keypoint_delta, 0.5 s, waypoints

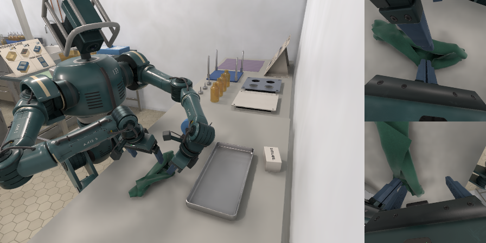R -149 499 670, 16 92 35, -91 0 41, 100. L -66 540 643, -52 83 23, 40 0 92, 2. Base. Camera 1440, -2 48 88, 100 5 0

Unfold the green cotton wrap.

R504508498505500498495500502 L499501500503500505500500497 B500500500
